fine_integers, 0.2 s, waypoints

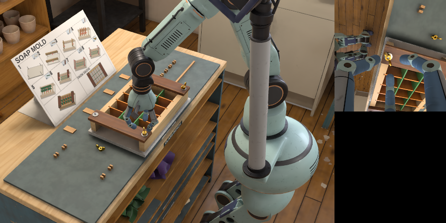R 305 250 144, 0 1 -100, 97 -24 0, 43, tips 0 -30 146, 25 14 146, -26 14 146. Base. Camera -287 1176 1168, 35 -66 -66, -88 -48 1
30493,24979,14409,-24689,-19365,-95,4295,0,-2966,14625,2542,1430,14645,-2580,1450,14632,0,0,0

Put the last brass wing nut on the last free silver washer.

36776,28353,16594,-29154,-11636,-141,4289,0,-2945,14585,2548,1447,14652,-2537,1441,14636,1,-4,0
